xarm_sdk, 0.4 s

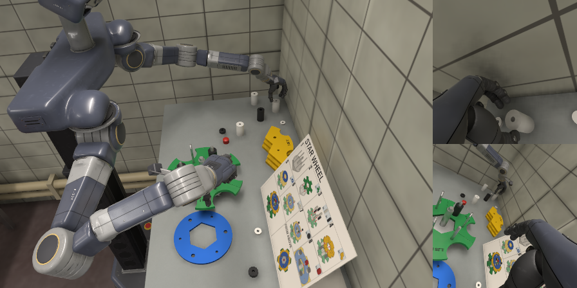R 370 -297 315, 10 19 -98, 46 86 21, 96, tips 15 -12 123, 24 106 124, 6 106 126, -10 40 66, -21 39 60. L 669 383 79, 0 0 -100, -87 -49 0, 44, tips 15 -17 125, 24 -76 125, 6 -76 126, -10 -40 66, -21 -39 59. Base. Camera 390 -835 974, -2 72 -69, 100 -5 -7
right.set_servo_cartesian([369.8, -296.7, 315.2, 167.7, -0.1, 152.2])
right.set_gripper_position(850)
right.move_thumb(15.3, -12.2, 122.6)
right.move_index(24.0, 106.1, 124.1)
right.move_middle(6.0, 105.5, 125.7)
right.move_ring(-9.5, 40.0, 65.8)
right.move_little(-21.0, 38.9, 59.8)
left.set_servo_cartesian([668.6, 383.0, 79.3, -179.9, 0.2, -60.5])
left.set_gripper_position(391)
left.move_thumb(15.3, -16.8, 124.5)
left.move_index(23.8, -76.2, 125.4)
left.move_middle(6.0, -75.7, 125.7)
left.move_ring(-9.8, -40.4, 66.2)
left.move_little(-21.2, -38.7, 59.5)
base.move(0.0, 0.0, 0.0)

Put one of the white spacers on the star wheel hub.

right.set_servo_cartesian([369.9, -296.6, 315.3, 167.6, -0.1, 152.2])
right.move_thumb(15.2, -12.2, 122.6)
right.move_index(23.9, 105.9, 123.9)
right.move_middle(6.0, 105.2, 125.9)
right.move_ring(-9.6, 40.0, 65.4)
right.move_little(-20.8, 38.9, 59.7)
left.set_servo_cartesian([667.5, 381.6, 54.2, -180.2, -0.5, -60.6])
left.set_gripper_position(266)
left.move_thumb(15.4, -23.4, 124.5)
left.move_index(23.8, -68.4, 125.4)
left.move_middle(6.0, -66.3, 125.7)
left.move_ring(-9.8, -39.8, 65.5)
left.move_little(-20.5, -38.7, 58.7)
base.move(-0.1, 0.1, 0.0)
